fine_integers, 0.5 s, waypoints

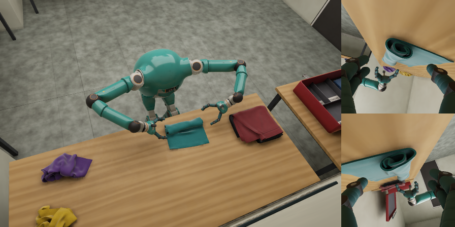R 467 -156 872, 0 82 -57, -96 15 21, 109, tips 0 -64 145, 12 62 146, -12 62 147. L 477 171 874, 0 -82 -57, 97 14 -21, 102, tips 0 60 145, 12 -59 146, -12 -59 146. Base. Camera 1103 -476 2130, -48 27 -83, 37 92 8
46657,-15595,87182,-14410,18862,9853,10857,0,-6356,14530,1152,6217,14647,-1152,6205,14692,47672,17084,87351,14500,18800,-9859,10189,0,6022,14530,1152,-5860,14648,-1152,-5894,14636,0,0,0

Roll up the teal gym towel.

46475,-13180,84198,-16665,16092,8289,10809,0,-6309,14496,1152,6248,14696,-1151,6240,14685,47445,14213,84432,16737,15906,-8311,10258,0,6038,14494,1151,-5911,14631,-1152,-5930,14630,-2,1,0
